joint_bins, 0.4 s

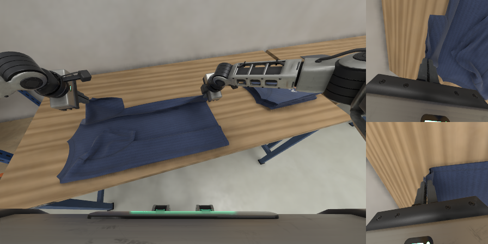R joints 83 27 -108 80 62 -47 -37, 594 -113 878, 48 12 -87, -84 -23 -49, 4. L joints 84 80 -93 118 58 -66 -31, 458 374 977, 48 13 -87, -84 -19 -50, 2. Torso joints 451. Base. Head 0 54. Camera 113 0 1314, 58 0 -81, 0 -100 0

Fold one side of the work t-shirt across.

128 135 128 142 113 129 142 0 123 137 127 146 115 130 139 13 128 128 128 128 128 128
